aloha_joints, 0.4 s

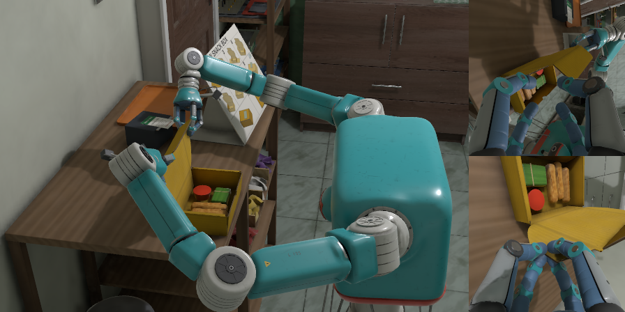R joints 79 52 -36 65 115 -98 -2, 557 -213 154, -9 68 -73, 79 49 36, 1, tips 0 -9 120, 10 0 122, 0 6 122, -6 0 122. L joints 85 55 -44 80 -56 72 -10, 549 111 234, 7 -84 -54, 53 -43 73, 38, tips 0 26 123, 26 0 123, 0 -26 123, -26 0 123. Torso joints 324. Base. Camera 158 1238 953, 15 -85 -51, -99 -17 -2
[1.480, 0.952, -0.764, 1.391, -0.974, 1.253, -0.178, 0.30, 0.000, 0.026, 0.123, 0.026, 0.000, 0.123, 0.000, -0.026, 0.123, -0.026, 0.000, 0.123, 1.371, 0.901, -0.629, 1.141, 2.003, -1.714, -0.038, 0.01, 0.000, -0.009, 0.120, 0.010, 0.000, 0.122, 0.000, 0.006, 0.122, -0.006, 0.000, 0.122, 0.324, 0.000, 0.000, 0.000]

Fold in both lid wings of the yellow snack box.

[1.634, 0.798, -0.915, 1.001, -0.936, 1.579, -0.058, 0.30, 0.000, 0.026, 0.123, 0.027, 0.000, 0.123, 0.000, -0.025, 0.123, -0.026, 0.000, 0.123, 1.371, 0.901, -0.629, 1.141, 2.004, -1.714, -0.038, 0.00, 0.000, 0.003, 0.113, -0.013, 0.003, 0.106, -0.001, -0.020, 0.100, 0.022, 0.002, 0.099, 0.324, 0.000, 0.000, 0.000]
